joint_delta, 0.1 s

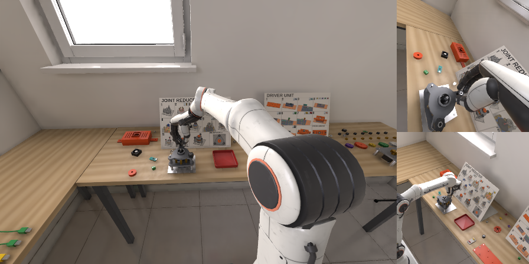R joints -11 9 94 11 56 -61, 637 209 119, 0 0 -100, 71 70 0, 15, tips 23 51 176, 34 87 178, 9 88 177, -14 60 80, -31 59 72. Torso joints 280. Base. Camera 30 153 586, 83 -4 -56, -5 -100 0

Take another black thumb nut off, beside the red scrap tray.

R500500497500502503485t500515496i498494498m500495498r500500500l501500500 B500500500
